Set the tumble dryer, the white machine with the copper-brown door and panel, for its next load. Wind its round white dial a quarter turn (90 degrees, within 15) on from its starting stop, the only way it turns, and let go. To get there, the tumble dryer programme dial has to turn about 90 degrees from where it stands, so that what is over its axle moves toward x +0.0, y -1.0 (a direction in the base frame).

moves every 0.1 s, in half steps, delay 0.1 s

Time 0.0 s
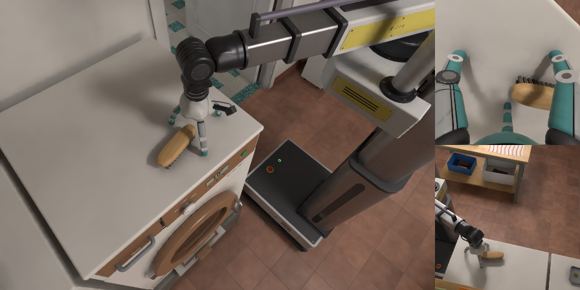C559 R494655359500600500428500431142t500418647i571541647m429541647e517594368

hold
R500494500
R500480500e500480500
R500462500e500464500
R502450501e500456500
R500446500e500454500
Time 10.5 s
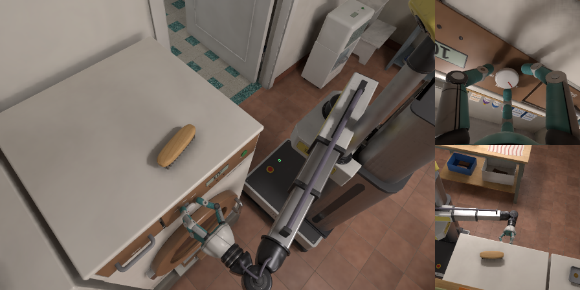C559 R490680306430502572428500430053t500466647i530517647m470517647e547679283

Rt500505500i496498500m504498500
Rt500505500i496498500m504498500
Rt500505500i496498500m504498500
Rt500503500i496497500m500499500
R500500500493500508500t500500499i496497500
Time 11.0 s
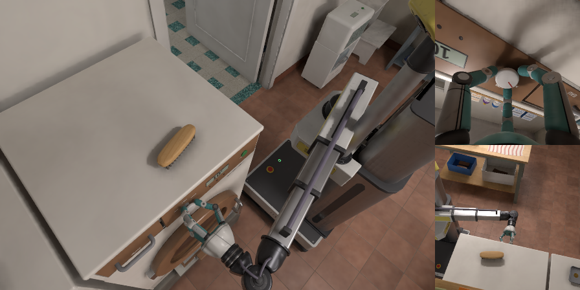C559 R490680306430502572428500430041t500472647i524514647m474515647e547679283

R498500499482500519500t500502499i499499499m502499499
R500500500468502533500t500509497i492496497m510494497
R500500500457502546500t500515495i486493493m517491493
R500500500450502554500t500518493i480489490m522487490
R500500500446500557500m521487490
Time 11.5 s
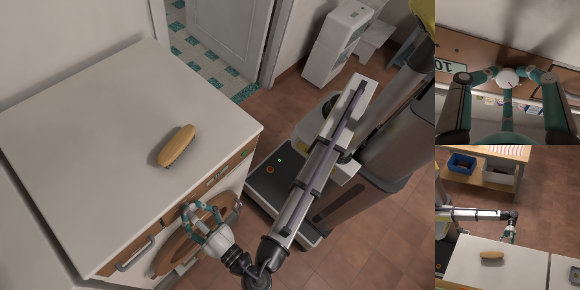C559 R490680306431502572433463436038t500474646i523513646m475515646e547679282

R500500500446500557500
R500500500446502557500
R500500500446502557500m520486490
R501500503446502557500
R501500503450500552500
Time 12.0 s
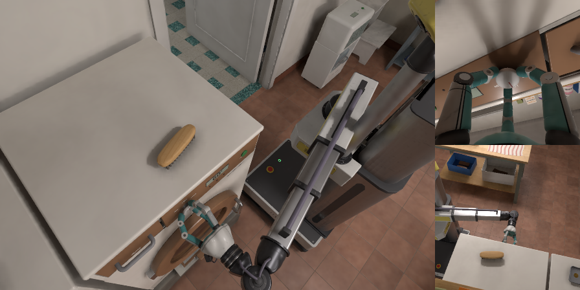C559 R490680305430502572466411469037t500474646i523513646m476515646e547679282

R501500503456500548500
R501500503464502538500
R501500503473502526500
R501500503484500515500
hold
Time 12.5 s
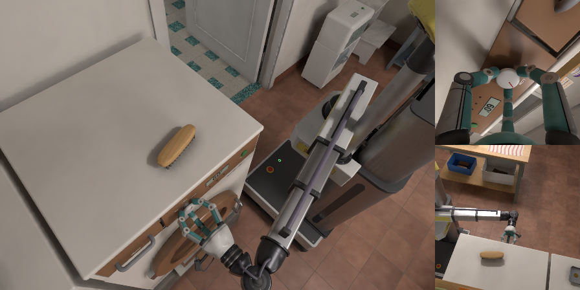C559 R490680305430502571499400502037t500475646i523513646m476515646e547679282

Ri480490491
hold
hold
R504502501t500508497i489495496m510492496
R504502500t500499500i500499500m501500500
R504500500i501500500m499500500
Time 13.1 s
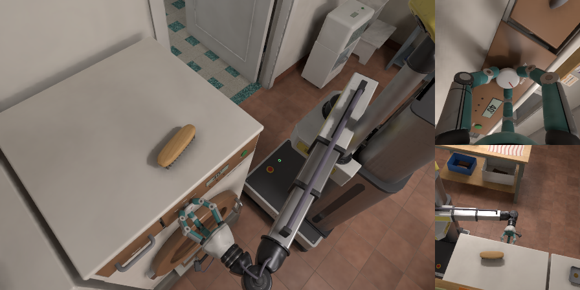C559 R490680305430501571501400503038t500475646i523514646m476516646e547680282

R505500498t500499500m499500500
R506500496t500499500
R507500494i500500499m499500500
R513498488t500495500i503502500m496502500
R523498479t500491500i507504500m493503500
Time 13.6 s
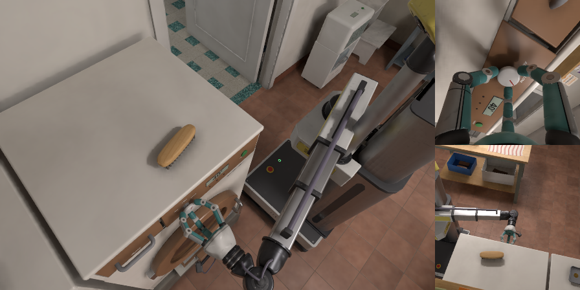C559 R491680304430501571501400503042t500473646i525514646m474516647e549680281

R535500464t500488500i510506501m490505500
R543500454t500487500i511507500m489505500
R550500448t500488500i511507500m489506500
R550498448t500489500i511506500m489506500
R542500458t500489500i510506500m489506500
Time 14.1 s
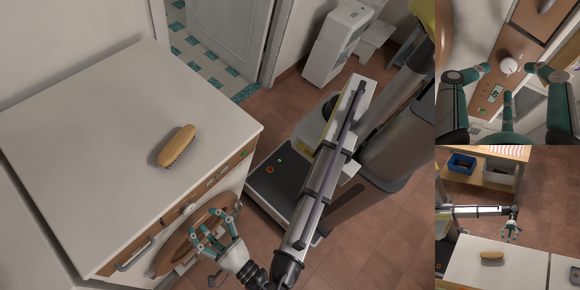C559 R502680293430501571501400503075t500455646i539523646m460523647e558680270

R531500469t500489500i510506500m490506500
R516500485t500489500i510506500m490505500
Rt500489500i510506500m490505500
Rt500489500i510506500m490506500
R500498500t500489500i510506500m490506500
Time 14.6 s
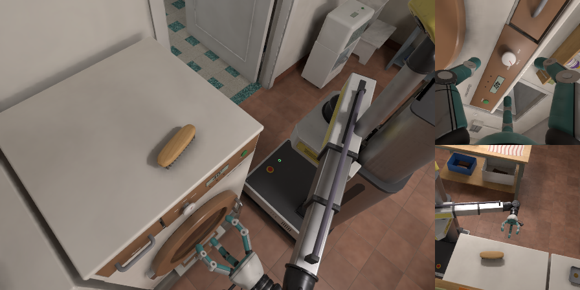C559 R507680288430502571500400503110t500437647i554531647m445532647e562680267

Rt500489500i510506500m490506499
Rt500489500i510506499m490506499
R500500500t500493501i509505500m492504500
Rt500495500
Rt500496500m499501500
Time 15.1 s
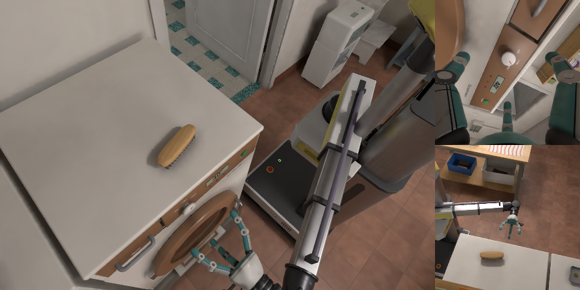C559 R507680288430501571501400502142t500421647i570541646m429541647e562680266

hold
hold
hold
hold
hold
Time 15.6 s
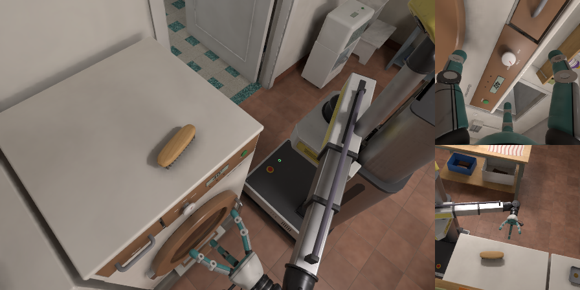C559 R507680288430501571501400503142t500418647i571541647m429541647e562680266

hold
hold
hold
hold
hold
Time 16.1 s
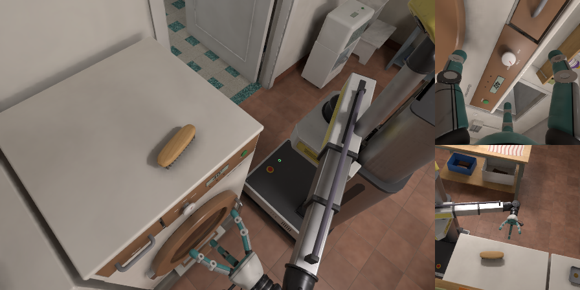C559 R507680288430501571501400503142t500418647i571541647m429541647e562680266

done
